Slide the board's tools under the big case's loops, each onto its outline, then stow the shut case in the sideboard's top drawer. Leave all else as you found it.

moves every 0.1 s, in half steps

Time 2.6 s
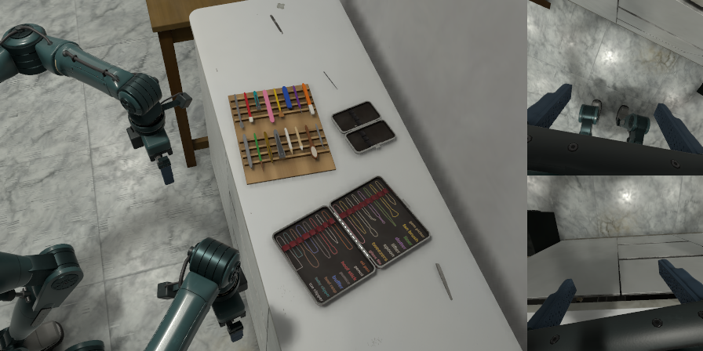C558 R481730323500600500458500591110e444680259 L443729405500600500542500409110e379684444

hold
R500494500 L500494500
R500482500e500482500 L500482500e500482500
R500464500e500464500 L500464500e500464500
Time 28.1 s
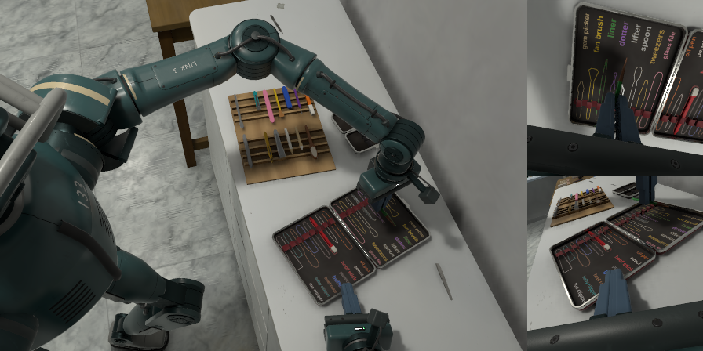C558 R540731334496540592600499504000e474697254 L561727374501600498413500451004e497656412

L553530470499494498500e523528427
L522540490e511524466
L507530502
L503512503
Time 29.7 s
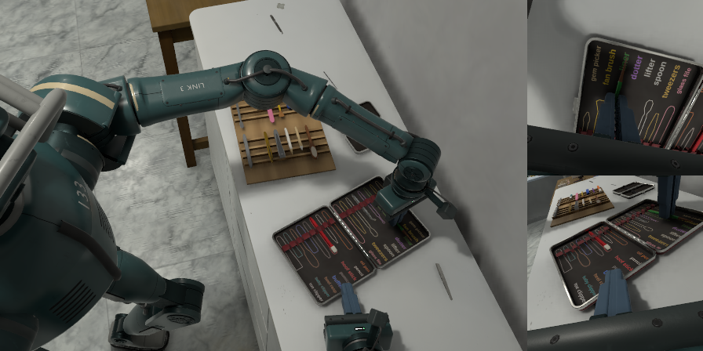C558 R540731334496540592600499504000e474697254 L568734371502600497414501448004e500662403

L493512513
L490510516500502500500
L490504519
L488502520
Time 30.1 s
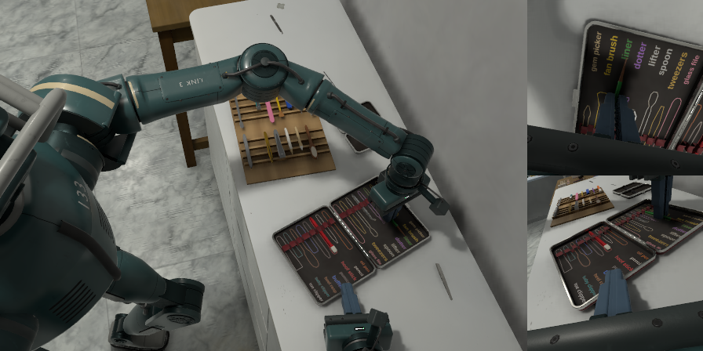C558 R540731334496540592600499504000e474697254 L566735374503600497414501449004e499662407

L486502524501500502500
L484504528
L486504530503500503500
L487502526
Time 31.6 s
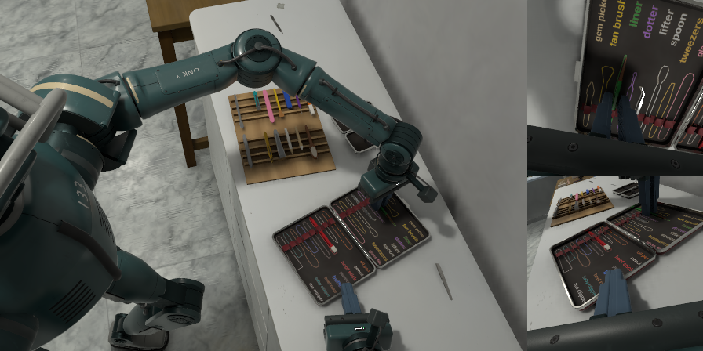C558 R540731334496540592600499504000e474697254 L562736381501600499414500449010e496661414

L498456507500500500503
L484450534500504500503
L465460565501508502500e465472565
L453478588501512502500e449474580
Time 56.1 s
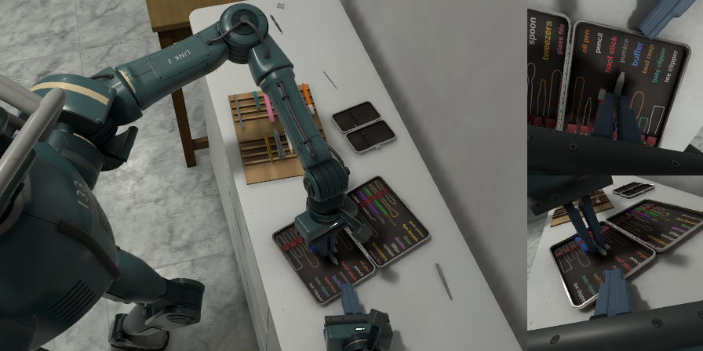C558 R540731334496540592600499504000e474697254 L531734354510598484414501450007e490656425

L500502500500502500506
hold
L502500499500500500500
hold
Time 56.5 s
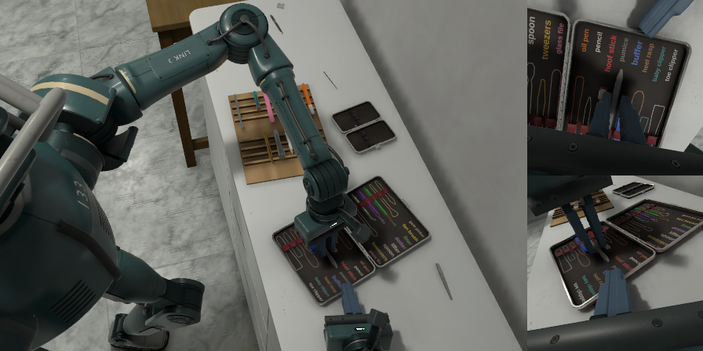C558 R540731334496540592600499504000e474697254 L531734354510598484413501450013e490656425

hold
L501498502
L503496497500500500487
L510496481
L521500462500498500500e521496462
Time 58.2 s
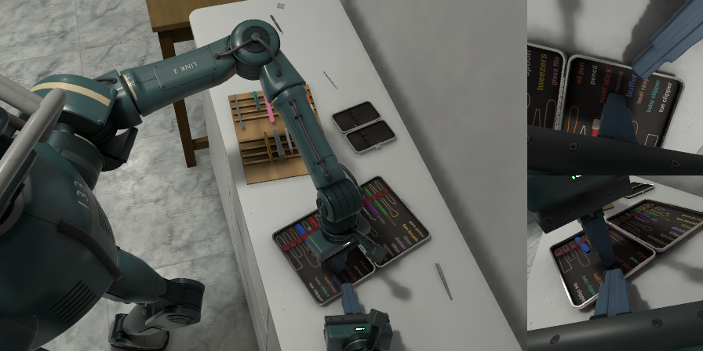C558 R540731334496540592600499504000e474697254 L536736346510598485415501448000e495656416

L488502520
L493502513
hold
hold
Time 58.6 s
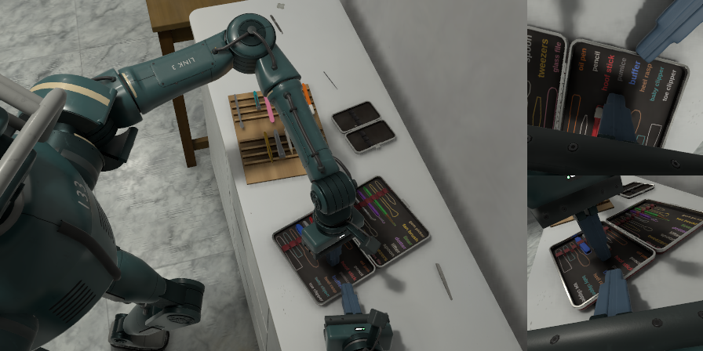C558 R540731334496540592600499504000e474697254 L534736349510598485415501448000e493656419

hold
L502478499
L501456504501500502512
L494448533501504502500
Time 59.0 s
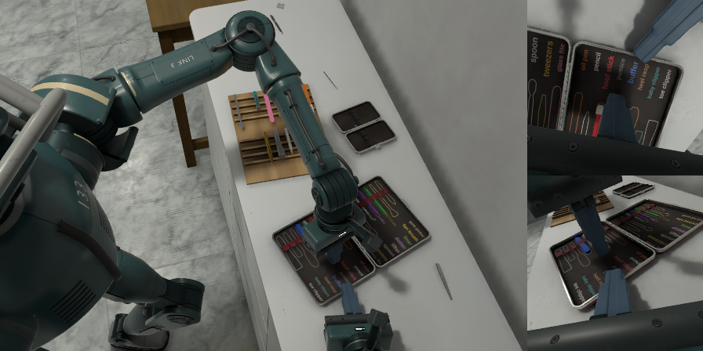C558 R540731334496540592600499504000e474697254 L534731349510598485415501448000e493655420

L483460571505510503500e463478559
L475476600507514502500e452484570
L472492611508516504500e446498573
L470500615509516505500e440506572
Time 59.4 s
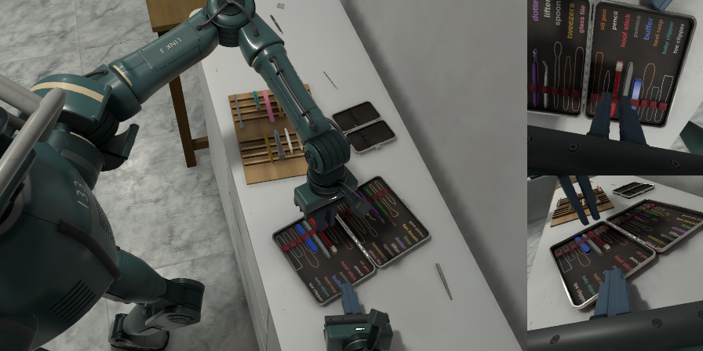C558 R540731334496540592600499504000e474697254 L530725367507599488410501456012e483652433

L470502615509516505500e438508566
L470500612508516504500e434510561
L470500615508518504500
L471500616511518504500
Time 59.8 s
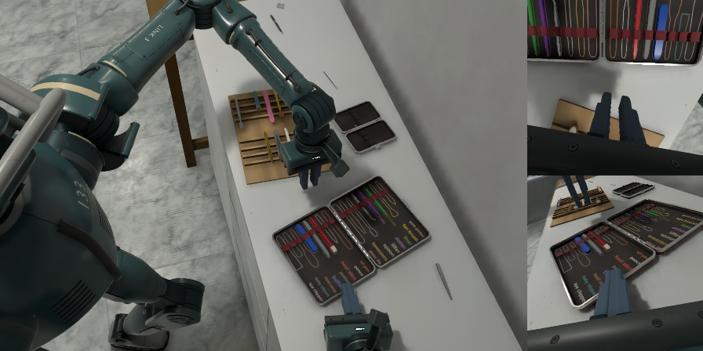C558 R540731334496540592600499504000e474697254 L523725391503600493406501467012e469654447

L472500615511516504500
L473502610508516504500
L475506600508514504500
L484518569507510502500
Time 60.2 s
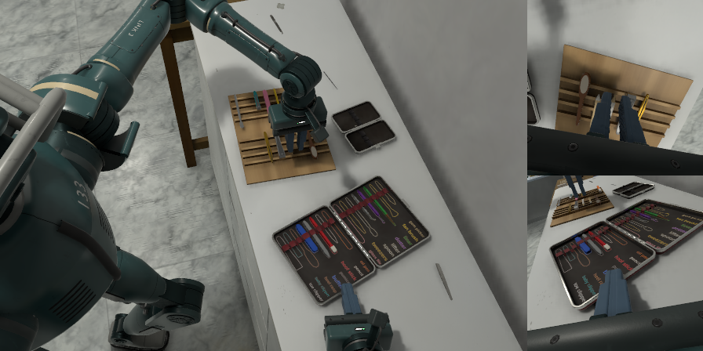C558 R540731334496540592600499504000e474697254 L517725414500600499402500478012e454659455

L493526539
L497522515501502502500
hold
hold
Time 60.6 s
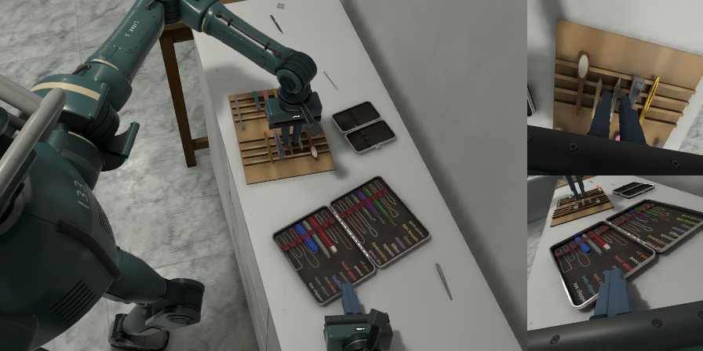C558 R540731334496540592600499504000e474697254 L515729419500600500402500481012e451661456

hold
L502512496500498500500
L502522493
L503524495501498502500
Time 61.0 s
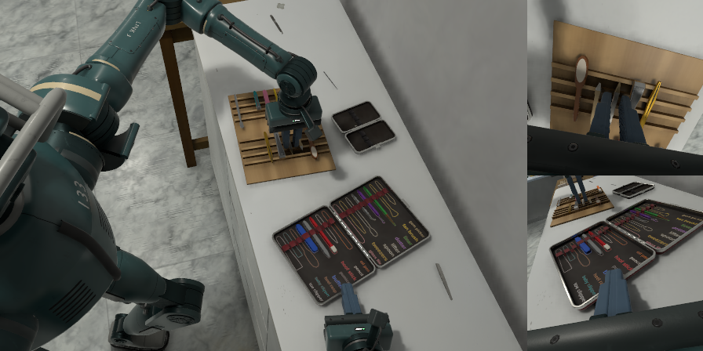C558 R540731334496540592600499504000e474697254 L515732418500600501402500480012e452661456

L503518497501498502500
L502510499500498500500
hold
hold
L500500500500500500488
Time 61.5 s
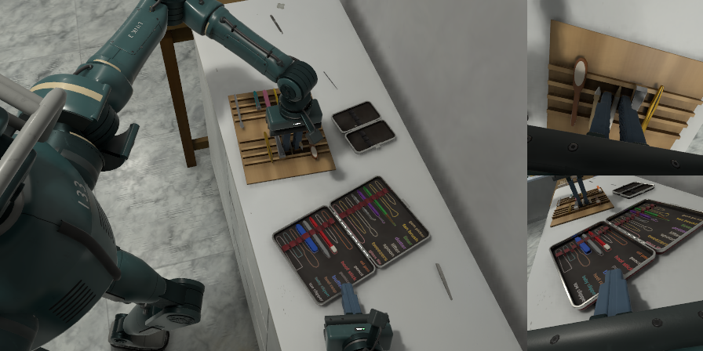C558 R540731334496540592600499504000e474697254 L516734418499600501402500479012e453661455

hold
hold
hold
L502498499
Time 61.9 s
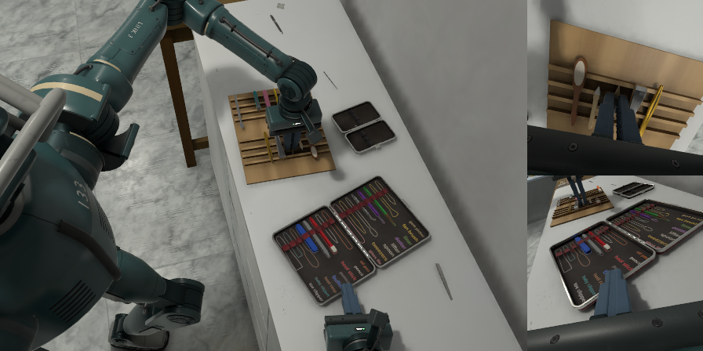C558 R540731334496540592600499504000e474697254 L516733418499600501402500479006e453661456

L502478499
L505458491
L517458458497494500500e524480488
L531472424493488498500e551470474
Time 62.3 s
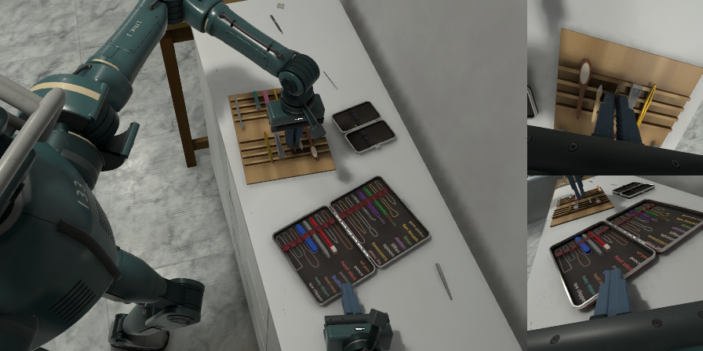C558 R540731334496540592600499504000e474697254 L517727414500600500403500477006e455659455

L538488404493486498500e568472463
L540496398492484496500e571480458
L541502392492484496500e574480448
L541502392492484496500
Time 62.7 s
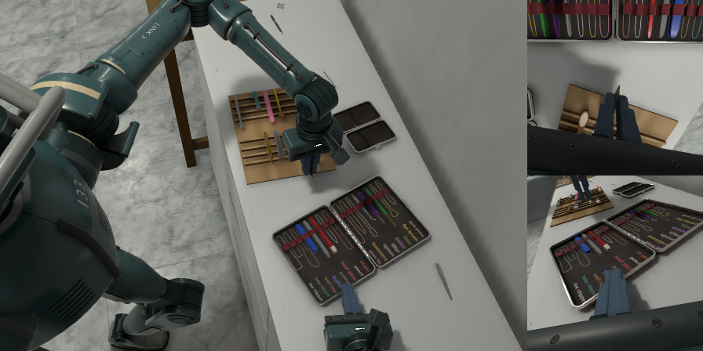C558 R540731334496540592600499504000e474697254 L525725393502600495406500466006e470654446

L544502395492484496500
L542500393490484498500
L541502395490484498500
L539502396492486496500
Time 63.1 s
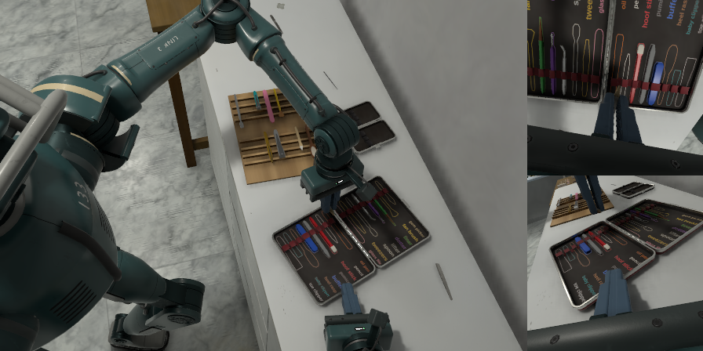C558 R540731334496540592600499504000e474697253 L534725371505599490410500456006e484652432

L538508404493486495500e548500432
L533516417493488495500e541500436
L521528450
L510536481497498500500
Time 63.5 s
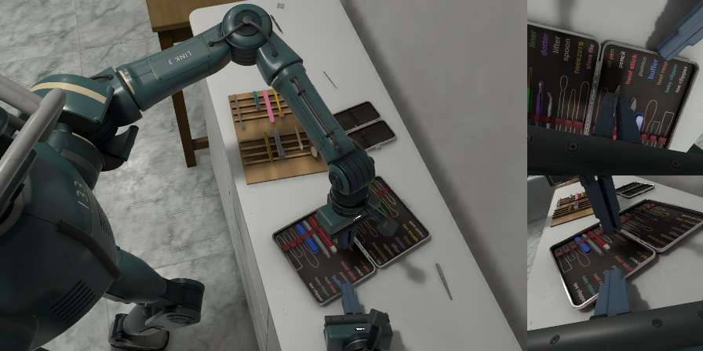C558 R540731334496540592600499504000e474697254 L540728355508599487414501449006e493653420

L504528499
hold
hold
hold
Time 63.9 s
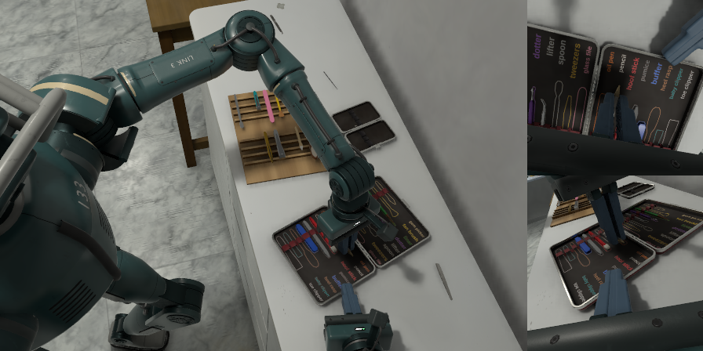C558 R540731334496540592600499504000e474697254 L541732354508599486414500448006e493655419

L497508505500496500500
L493512511500494500500
L491512515
L493506516
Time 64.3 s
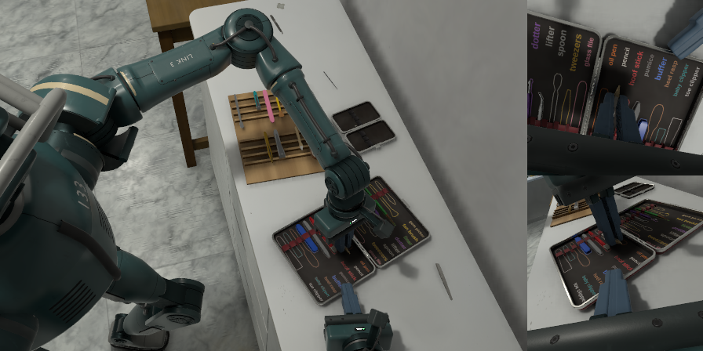C558 R540731334496540592600499504000e474697254 L540734356509599486416500446006e492655421

L493502516
L493500513
L496500508
L498502504501500502510
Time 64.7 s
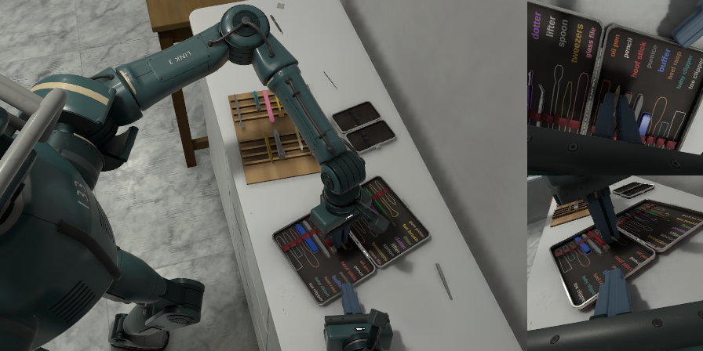C558 R540731334496540592600499504000e474697254 L538734358509599486416500446006e491655424

L501500502501500502506
L500500500
hold
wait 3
L503498497500500500488
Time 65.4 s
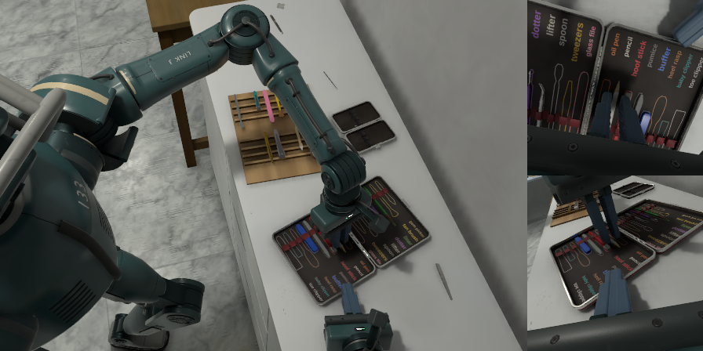C558 R540731334496540592600499504000e474697254 L538734358509599486416500446012e491655424

L515498480500502500500
L525500461
L526504459500504500500
L520504468
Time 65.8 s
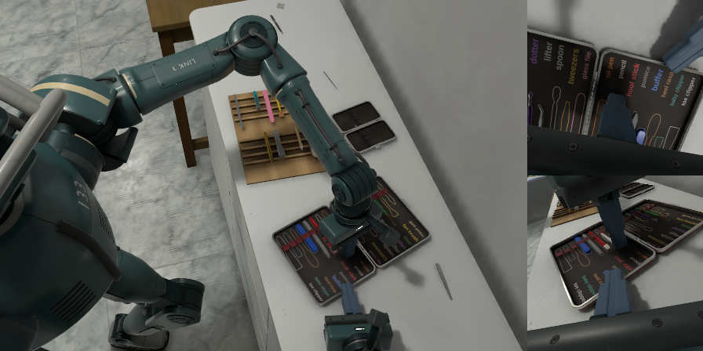C558 R540731334496540592600499504000e474697254 L543734352508599486415500448000e494656418

L513508484
L505514493
L500512503
L496506508
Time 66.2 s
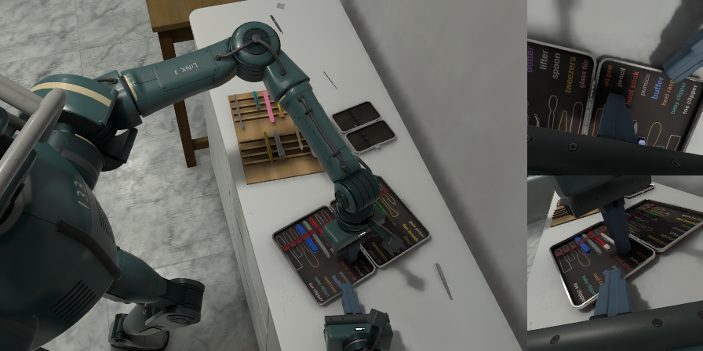C558 R540731334496540592600499504000e474697254 L543736351508599486414500448000e495658415

L491502515
L488502520e491490518
L486502524
L485500523
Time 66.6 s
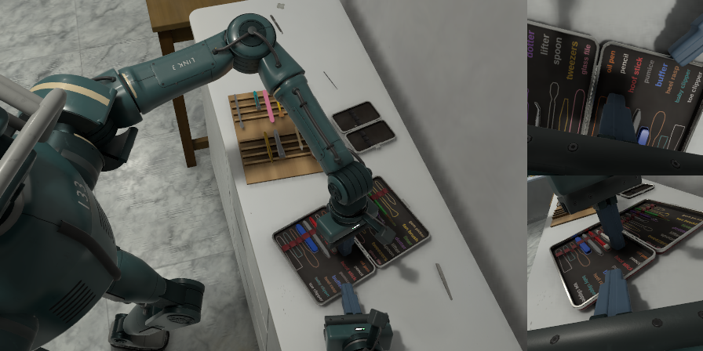C558 R540731334496540592600499504000e474697254 L541736355509599486415500448000e494656419

L488502520
L493502513
hold
L500500503
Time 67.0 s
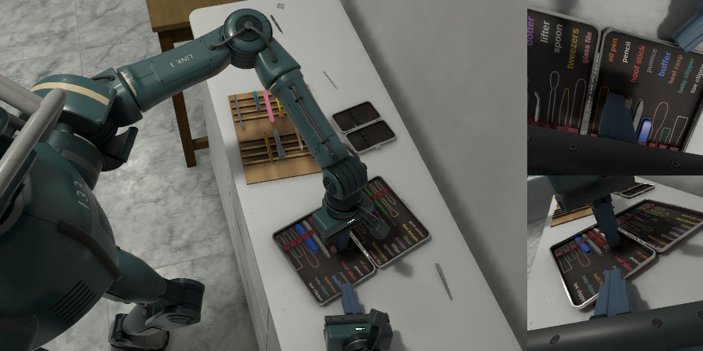C558 R540731334496540592600499504000e474697254 L539736357509599486415500448000e492656422

hold
hold
hold
L500478497
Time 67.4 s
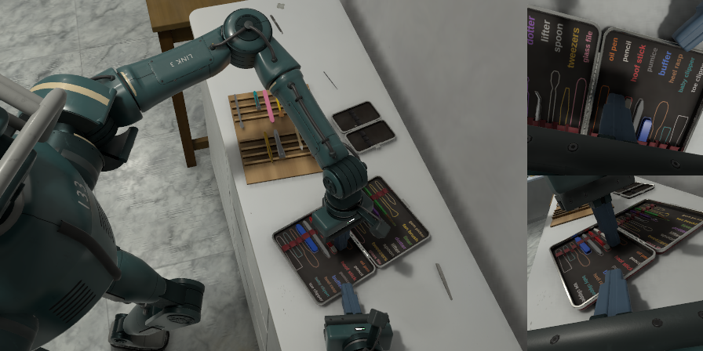C558 R540731334496540592600499504000e474697254 L539736357508599486415500448000e492656422

L501456502500500500517
L499450534503504500500
L494462575504508502500
L490478601504510502500e455490562
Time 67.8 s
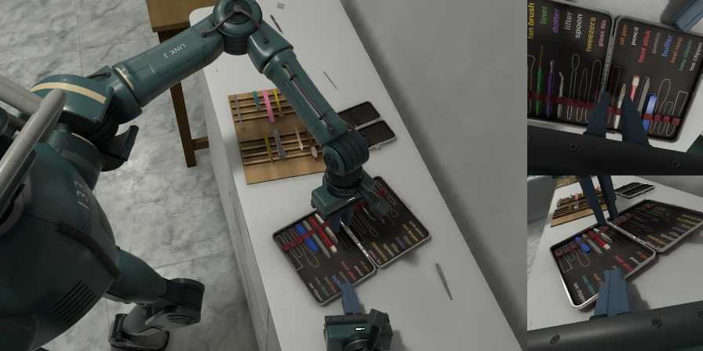C558 R540731334496540592600499504000e474697254 L538726367508599488413501451017e488653428

L488492613505512503500
L487500614505512503500
L488502618505512503500
L488500618507512502500
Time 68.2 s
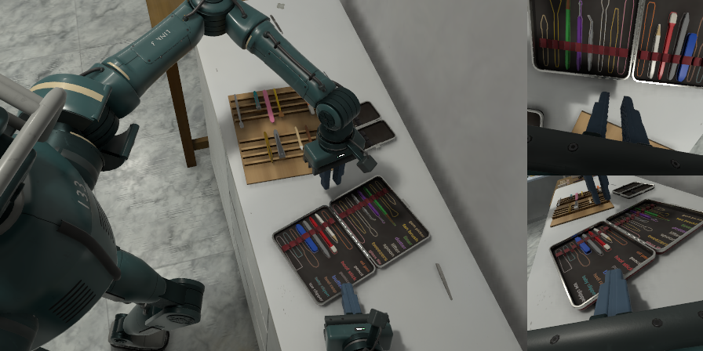C558 R540731334496540592600499504000e474697254 L535726391505599490409500459017e476654441

L488500615507512502500e444504545
L489500617507512502500
L488500615505512503500
L488502618505512503500
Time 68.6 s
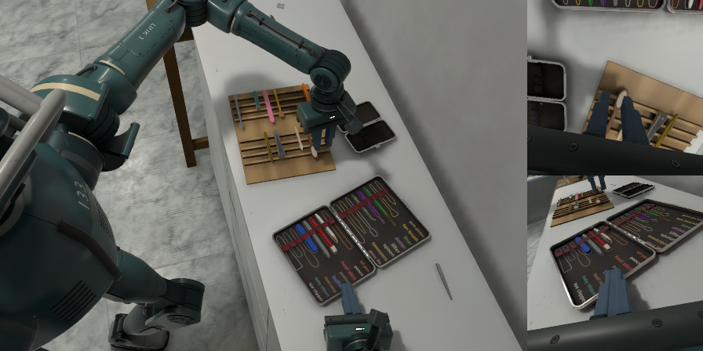C558 R540731334496540592600499504000e474697254 L532725416502600494405500467017e465656450

L488502615507512502500
L488500615507512502500
L488500615507512502500
L488502613507512502500
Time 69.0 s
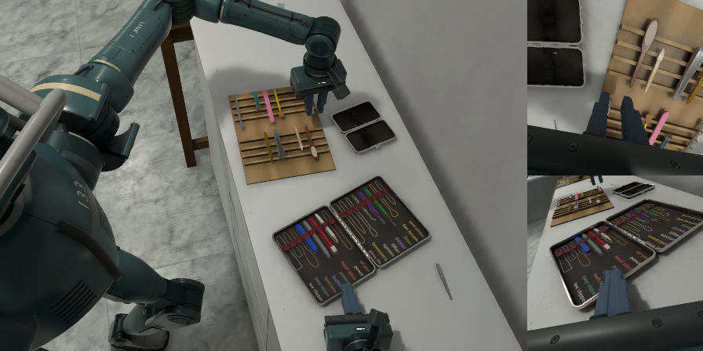C558 R540731334496540592600499504000e474697254 L529725440501600498403500476017e456659454

L491506603504510502500
L494518572504508502500e490502503
L496528539e500498500
L500520513
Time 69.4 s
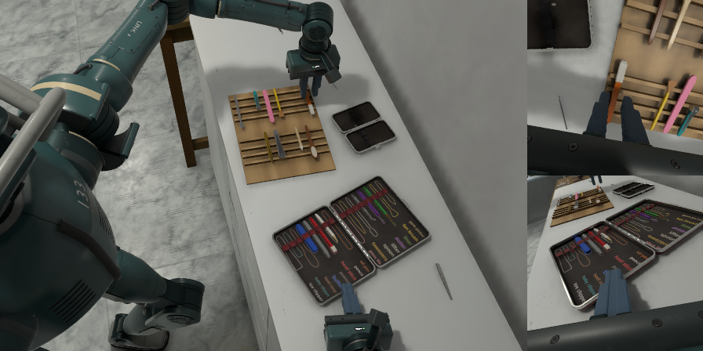C558 R540731334496540592600499504000e474697254 L527729453499600500402499480017e453660455

hold
L502502499
hold
L502502499
L502512496
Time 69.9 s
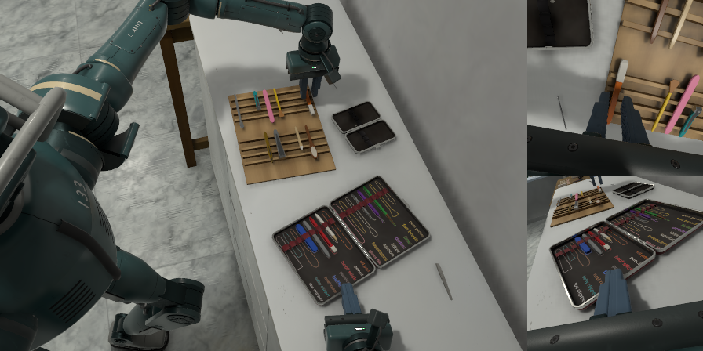C558 R540731334496540592600499504000e474697254 L527729453500600500402500480017e453660455

L503520495500498500500
L502522496
L502516499
L500510500
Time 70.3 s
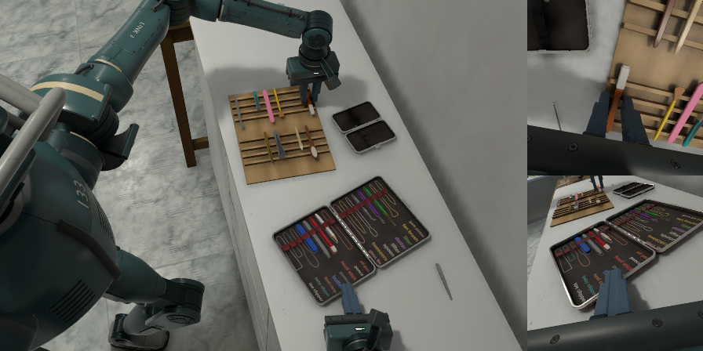C558 R540731334496540592600499504000e474697254 L528733452500600500402500479017e454661455

L502504499
hold
L502500499500500500483
hold
hold
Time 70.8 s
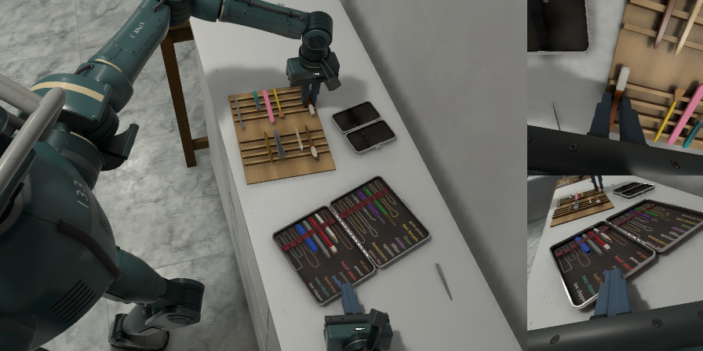C558 R540731334496540592600499504000e474697254 L528733452500600500402500479008e455661455

hold
L500498500
L500476497
L501456489500498500500
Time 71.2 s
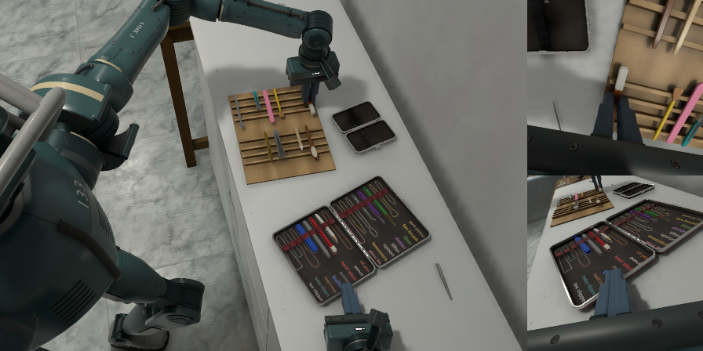C558 R540731334496540592600499504000e474697254 L528731452500600500402500479007e454660455

L509458454496494498500
L516472415493492498500
L518488390492490499500
L519496384490488498500e535486482
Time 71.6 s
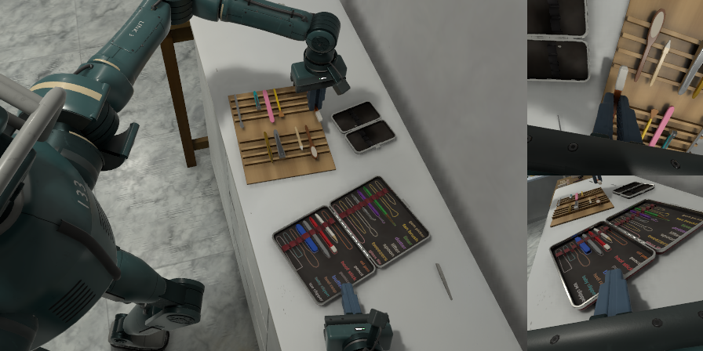C558 R540731334496540592600499504000e474697254 L530725440501600497403501475007e456659454

L521500383489488496500e536484481
L519500384491488495500e541488477
L518502385490490498500e541486474
L519500384489490496500
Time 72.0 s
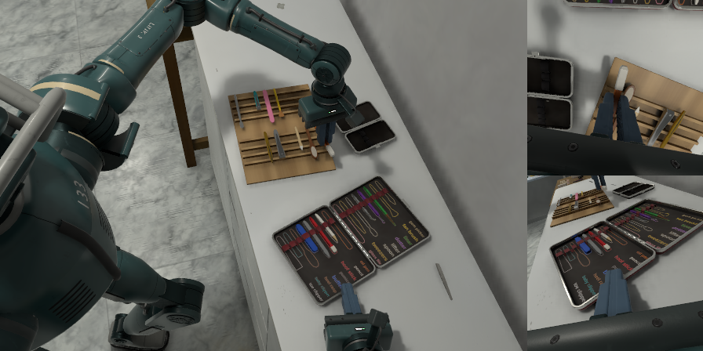C558 R540731334496540592600499504000e474697254 L534725412505599491406501466007e465656450

L521498383489488496500
L521500383490488498500
L521500383490488498500
L519500384491488495500e552488450
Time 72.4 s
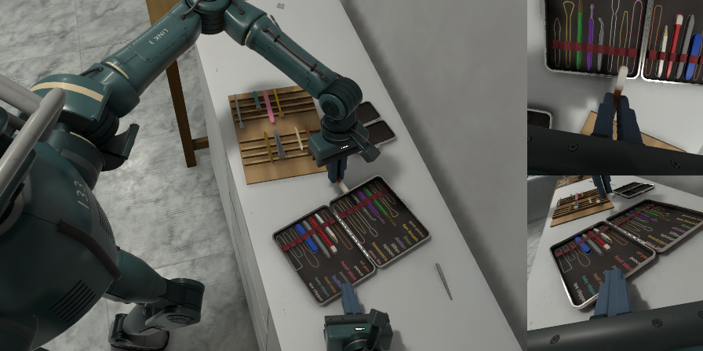C558 R540731334496540592600499504000e474697254 L539725388508598484409501458007e476654441

L519500384491488495500
L520500386491488495500
L519504394490490498500
L517512406492492496500
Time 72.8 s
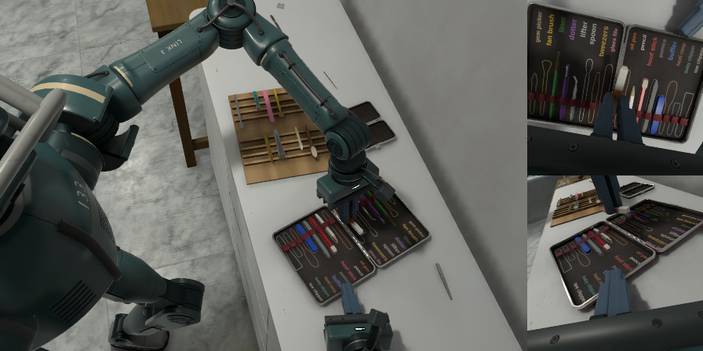C558 R540731334496540592600499504000e474697254 L543725364513597479413501450007e486653430

L510526440495494497500e527508463
L504536476e513508481
L500528497
L500512500
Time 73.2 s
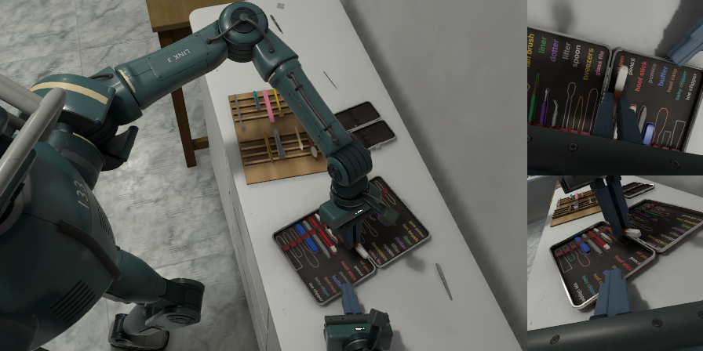C558 R540731334496540592600499504000e474697254 L544730356515596477415501448007e490655425

hold
hold
L499508506
L498514510
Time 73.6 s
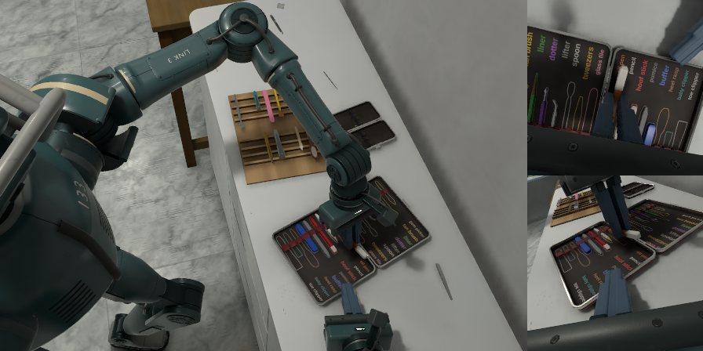C558 R540731334496540592600499504000e474697254 L544731357515596477415501448007e490655425

L494512512
L493506513
L493502513
L494500512
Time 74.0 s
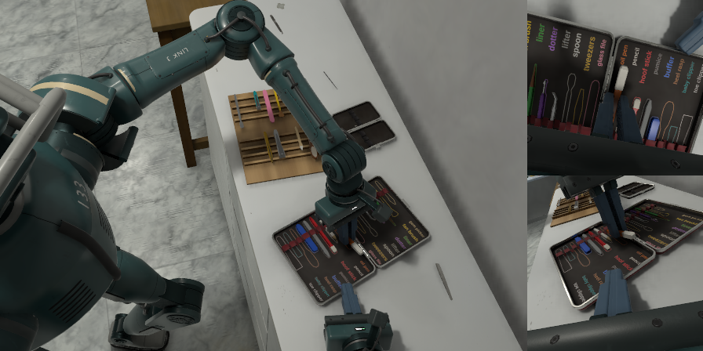C558 R540731334496540592600499504000e474697254 L542733359515596477415501448007e489656427

L496500508
L500502503500500500510
L501502502501500502506
hold
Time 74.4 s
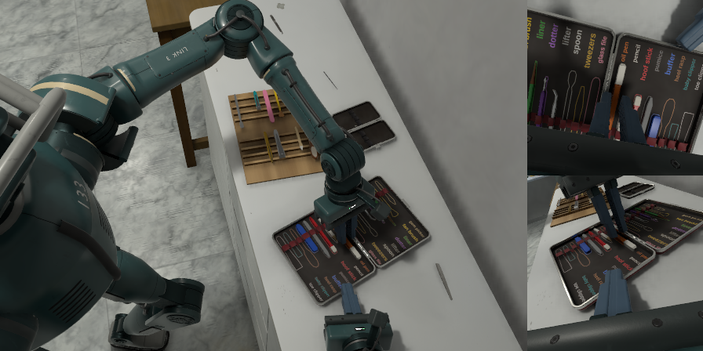C558 R540731334496540592600499504000e474697254 L542733360514596477414501448013e488656428

hold
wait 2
L512500477501500502487
L526500456505500503500
L531502444507500505500
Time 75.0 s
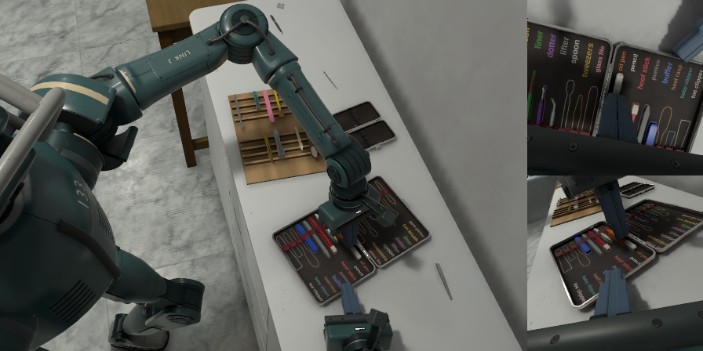C558 R540731334496540592600499504000e474697254 L544733356513597479414500448000e491656423

L530502445507500505500
L524502457505500503500e524498444
L516502472504500502500
L510510487
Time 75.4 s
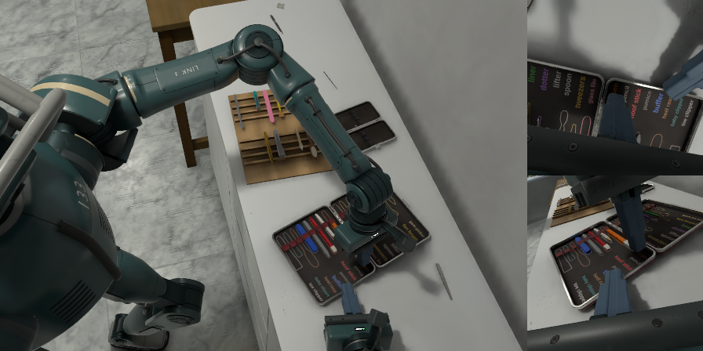C558 R540731334496540592600499504000e474697254 L549733347511598483414500448000e497656411

L503522495
L500520503
L498508507
L491502515
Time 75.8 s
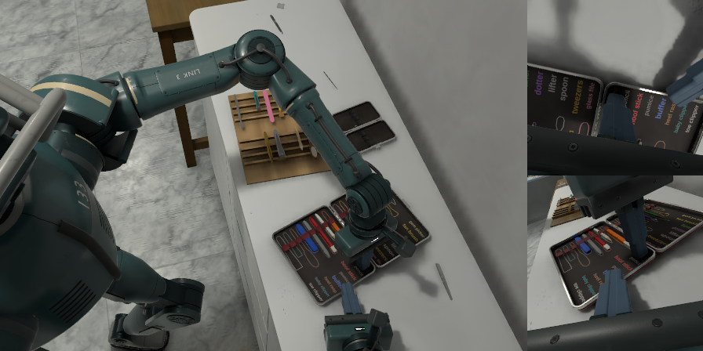C558 R540731334496540592600499504000e474697254 L549736347511598483414500448000e497658411

L486500521
L485500525
L486500524
L488502520
